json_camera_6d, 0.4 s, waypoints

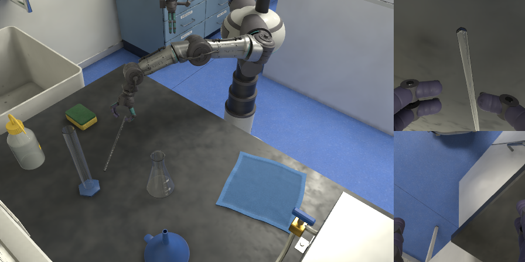R -96 -408 1255, -3 69 72, 10 72 -69, 83, tips 0 -50 96, 8 49 97, -8 49 97. L -262 -40 1136, -33 85 41, 91 40 -9, 24, tips 0 18 84, 8 -17 84, -8 -17 84. Camera 826, 3 -69 -72
{"right": {"position": [-0.096, -0.408, 1.255], "rotation": [0.994, -0.054, 0.090, 0.101, 0.721, -0.685], "gripper": 0.083, "thumb": [0.000, -0.050, 0.096], "index": [0.008, 0.049, 0.097], "middle": [-0.008, 0.049, 0.097]}, "left": {"position": [-0.262, -0.040, 1.136], "rotation": [0.240, -0.349, 0.906, 0.913, 0.398, -0.088], "gripper": 0.024, "thumb": [0.000, 0.018, 0.084], "index": [0.008, -0.017, 0.084], "middle": [-0.008, -0.017, 0.084]}}

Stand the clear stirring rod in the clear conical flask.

{"right": {"position": [-0.095, -0.408, 1.256], "rotation": [0.994, -0.053, 0.091, 0.101, 0.721, -0.686], "gripper": 0.083, "thumb": [0.000, -0.050, 0.096], "index": [0.008, 0.049, 0.097], "middle": [-0.008, 0.049, 0.097]}, "left": {"position": [-0.265, -0.035, 1.144], "rotation": [0.283, -0.316, 0.906, 0.902, 0.410, -0.138], "gripper": 0.024, "thumb": [0.000, 0.018, 0.084], "index": [0.008, -0.017, 0.084], "middle": [-0.008, -0.017, 0.084]}}
